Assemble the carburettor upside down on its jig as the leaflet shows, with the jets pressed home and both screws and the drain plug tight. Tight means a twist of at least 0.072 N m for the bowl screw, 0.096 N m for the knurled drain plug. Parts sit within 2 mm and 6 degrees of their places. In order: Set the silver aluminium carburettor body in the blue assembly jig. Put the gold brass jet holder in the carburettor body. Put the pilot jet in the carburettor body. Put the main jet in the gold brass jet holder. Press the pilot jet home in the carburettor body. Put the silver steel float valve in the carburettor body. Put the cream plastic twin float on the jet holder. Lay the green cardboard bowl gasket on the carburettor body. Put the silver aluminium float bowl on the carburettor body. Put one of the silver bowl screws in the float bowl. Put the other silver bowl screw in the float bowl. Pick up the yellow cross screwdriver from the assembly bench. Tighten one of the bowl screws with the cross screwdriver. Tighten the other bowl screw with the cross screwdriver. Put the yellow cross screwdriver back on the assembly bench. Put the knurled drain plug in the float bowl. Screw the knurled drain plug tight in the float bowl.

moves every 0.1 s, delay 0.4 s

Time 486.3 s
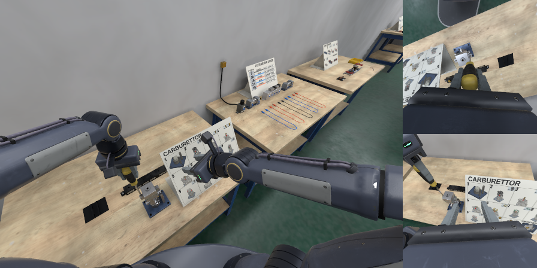C544 R490613331440564547562500579054e576536258 L438620322499600500402499479030e420537250

hold
L500498499
hold
hold
hold
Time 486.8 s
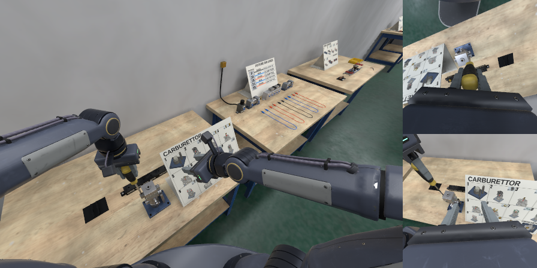C544 R490613331440564547562500579054e576536258 L438619322500600500402500479030e420537249

hold
L500498498
L500497498
hold
hold
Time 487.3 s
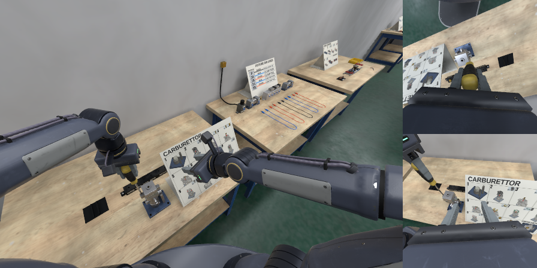C544 R490613331440564547562500579054e576536258 L438619322500600500402500479030e420537249

hold
hold
hold
hold
hold
